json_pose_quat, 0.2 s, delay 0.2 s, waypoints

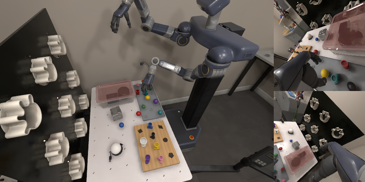R 552 -152 570, 0 0 -100, 85 52 0, 96, tips 15 -12 123, 21 106 124, 4 106 125, -13 107 122, -28 104 102. L 418 -28 116, 1 1 -100, -65 -76 -1, 54, tips 15 -12 124, 24 -82 125, 7 -81 125, -10 -40 66, -21 -39 59. Base. Camera 605 750 881, -10 -70 -70, -99 17 -3
{"right": {"position": [0.552, -0.152, 0.570], "rotation": [0.002, -0.489, -0.872, -0.001], "gripper": 0.096, "thumb": [0.015, -0.012, 0.123], "index": [0.021, 0.106, 0.124], "middle": [0.004, 0.106, 0.125], "ring": [-0.013, 0.107, 0.122], "little": [-0.028, 0.104, 0.102]}, "left": {"position": [0.418, -0.028, 0.116], "rotation": [0.005, -0.938, 0.345, -0.003], "gripper": 0.054, "thumb": [0.015, -0.012, 0.124], "index": [0.024, -0.082, 0.125], "middle": [0.007, -0.081, 0.125], "ring": [-0.010, -0.040, 0.066], "little": [-0.021, -0.039, 0.059]}, "base": [0.000, 0.000, 0.000]}

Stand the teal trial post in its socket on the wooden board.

{"right": {"position": [0.552, -0.152, 0.571]}, "left": {"position": [0.409, -0.060, 0.080], "rotation": [0.000, -0.937, 0.349, -0.002], "little": [-0.022, -0.039, 0.059]}}
